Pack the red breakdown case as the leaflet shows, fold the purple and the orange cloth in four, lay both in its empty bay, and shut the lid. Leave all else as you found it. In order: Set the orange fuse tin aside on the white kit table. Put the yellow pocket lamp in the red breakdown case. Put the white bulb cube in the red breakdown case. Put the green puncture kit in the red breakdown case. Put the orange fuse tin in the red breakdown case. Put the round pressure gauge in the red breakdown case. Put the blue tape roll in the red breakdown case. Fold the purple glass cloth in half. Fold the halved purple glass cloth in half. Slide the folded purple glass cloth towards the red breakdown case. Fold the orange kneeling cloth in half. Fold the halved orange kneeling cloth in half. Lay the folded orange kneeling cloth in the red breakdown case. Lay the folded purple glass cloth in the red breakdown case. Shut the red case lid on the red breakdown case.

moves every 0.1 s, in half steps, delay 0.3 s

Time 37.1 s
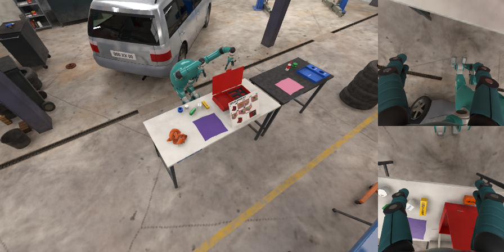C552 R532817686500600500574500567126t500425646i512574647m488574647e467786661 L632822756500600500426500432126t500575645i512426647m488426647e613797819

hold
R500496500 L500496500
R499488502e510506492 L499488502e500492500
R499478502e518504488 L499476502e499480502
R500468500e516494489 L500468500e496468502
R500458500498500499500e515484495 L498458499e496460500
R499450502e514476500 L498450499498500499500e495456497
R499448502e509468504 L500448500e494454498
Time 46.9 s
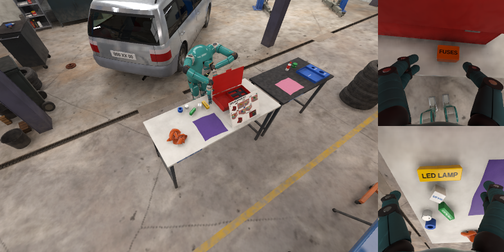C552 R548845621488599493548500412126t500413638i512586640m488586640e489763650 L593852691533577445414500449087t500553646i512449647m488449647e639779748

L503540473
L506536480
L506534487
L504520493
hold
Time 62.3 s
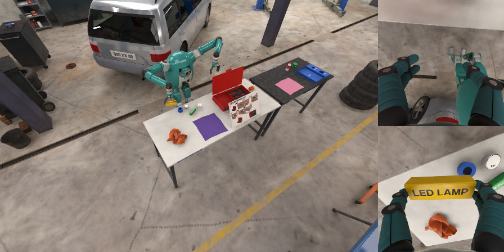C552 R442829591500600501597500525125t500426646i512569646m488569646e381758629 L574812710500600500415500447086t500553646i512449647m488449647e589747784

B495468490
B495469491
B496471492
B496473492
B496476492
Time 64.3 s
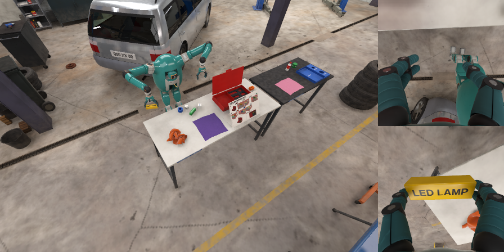C552 R390829577500600500599500514125t500426646i512569646m488569646e332758622 L534812681500600500410500456086t500553646i512449647m488449647e555747754

B519483452
R499502497500500500500 B521481446
B523479440
B525477436
B527475432
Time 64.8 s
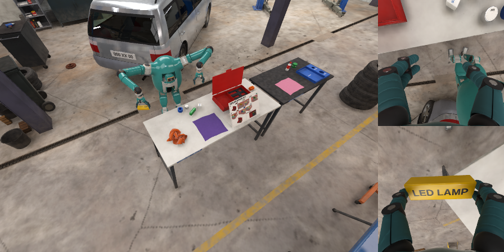C552 R365829573500600500600500499125t500426646i512569646m488569646e316758626 L523812654500600500404500471086t500553646i512449647m488449647e556747725

B528474428
B529472424
R499498502 B530471421
B531470419
B532470417
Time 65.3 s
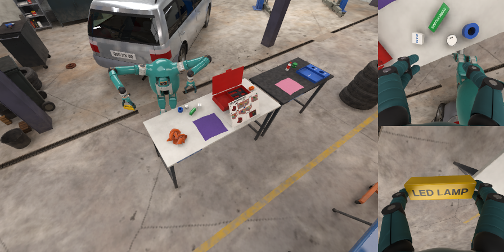C552 R324829575500600500596500474125t500426646i512569646m488569646e290758638 L497812613500600500400500496086t500553646i512449647m488449647e547747675

B532469416
Rt500519505i500487502m500486503 B532469416
B532469416
B532470416
B531470419
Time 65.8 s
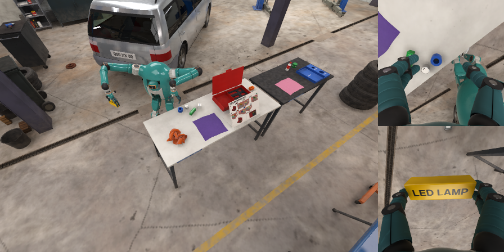C552 R276829592500600500584500445125t500426646i512569646m488569646e263758662 L453812575500600500404500527086t500553646i512449647m488449647e519747619

Rt500517505i500487503 B531471420
B530472423
B528473426
B527475430
B525477435
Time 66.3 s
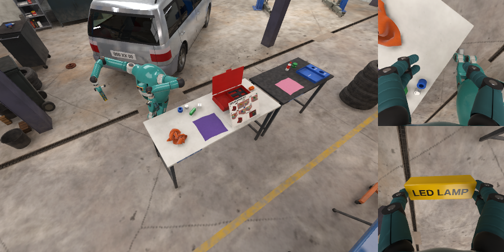C552 R235829622500600500563500422125t500426646i512569646m488569646e245758693 L399812552500600500416500555086t500553646i512449647m488449647e475747573

B524478438
B522480445
B520482450
B517485456
B515487462
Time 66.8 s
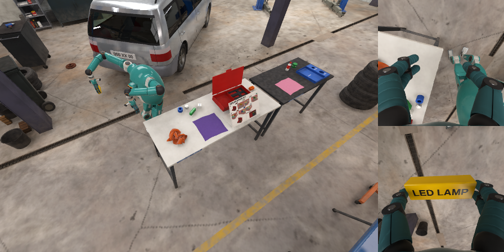C552 R211829655500600500542500409125t500426646i512569646m488569646e238758722 L351812546500600500433500574086t500553646i512449647m488449647e429747547

B512489469
B509492477
B507495484
B504497491
B502499497
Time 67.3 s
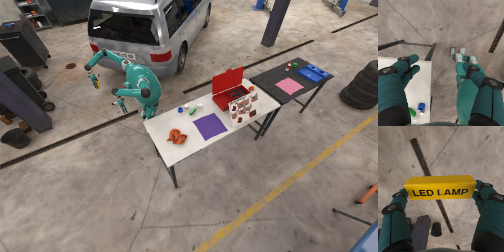C552 R201829677500600500528500404125t500426646i512569646m488569646e237758740 L324812549500600500444500583086t500553646i512449647m488449647e399747537

B503500502
B507500506
B512500509
B516500512
B520500515
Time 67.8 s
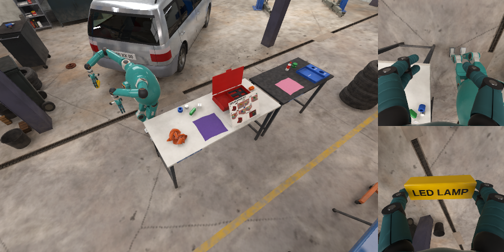C552 R199829679500600500526500403125t500426646i512569646m488569646e237758743 L320812549500600500446500584086t500553646i512449647m488449647e392747536

B525501519
B529501522
B532501525
B536501529
B540501532
